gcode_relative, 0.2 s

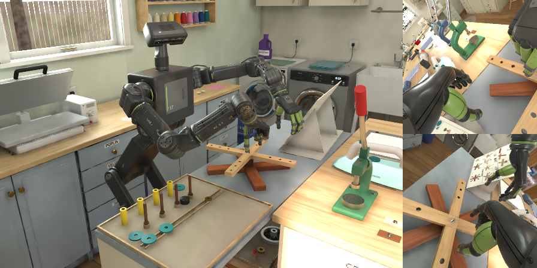R 537 -72 123, 1 0 -100, 14 99 0, 48, tips 16 5 125, 15 91 126, 6 44 74, -10 40 66, -22 39 59. L 601 93 154, 0 0 -100, -94 35 0, 65, tips 15 -7 125, 21 -86 125, 4 -86 126, -12 -87 122, -27 -89 109. Base. Camera 1088 -1209 663, -54 76 -36, 82 57 -2

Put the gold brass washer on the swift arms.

T1 G91 G1 X-1.0 Y-11.4 Z-0.1 A0.0 B0.0 C-5.2 S31.7
T1 M100 (thumb) -0.1 8.8 -0.1
T1 M100 (index) -0.1 -5.8 0.1
T2 G91 G1 X0.0 Y0.0 Z0.0 A0.0 B0.0 C0.0 S64.9
